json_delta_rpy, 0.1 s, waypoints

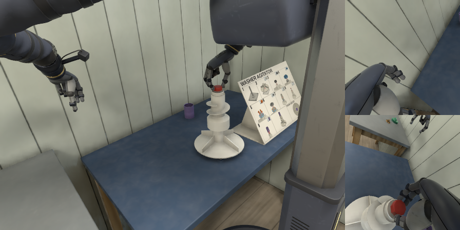R 311 -139 290, 1 0 -100, 62 79 0, 26, tips 13 26 124, 24 68 125, 4 65 125, -10 43 56, -22 42 51. L 559 330 321, -1 0 -100, -87 50 0, 68, tips 15 -5 124, 24 -88 125, 6 -88 125, -10 -40 66, -22 -39 59. Base. Camera -217 512 587, 71 -55 -44, -65 -75 -11

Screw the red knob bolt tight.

{"right": {"position": {"x": -4.5, "y": 0.1, "z": -0.9}, "rotation": {"roll": 0.2, "pitch": 0.2, "yaw": -3.5}, "grip": 0.12, "thumb": {"thumb_x": -1.3, "thumb_y": -1.1, "thumb_z": -0.1}, "index": {"index_x": 0.8, "index_y": -1.9, "index_z": 0.0}, "middle": {"middle_x": 0.5, "middle_y": 0.8, "middle_z": -0.1}, "ring": {"ring_x": -0.2, "ring_y": 0.3, "ring_z": -0.2}, "little": {"little_x": 0.4, "little_y": 0.0, "little_z": 0.0}}, "left": {"position": {"x": -1.0, "y": -0.3, "z": 0.7}, "rotation": {"roll": 0.0, "pitch": -0.1, "yaw": -0.2}, "grip": 0.71, "thumb": {"thumb_x": 0.1, "thumb_y": -0.1, "thumb_z": 0.0}, "index": {"index_x": 0.5, "index_y": -0.2, "index_z": 0.0}, "middle": {"middle_x": -0.4, "middle_y": -0.4, "middle_z": 0.4}, "ring": {"ring_x": -0.1, "ring_y": -0.2, "ring_z": -0.8}, "little": {"little_x": 0.2, "little_y": 0.0, "little_z": 0.1}}, "base": {"forward": 0.1, "left": 0.0, "turn_left": 0.0}}
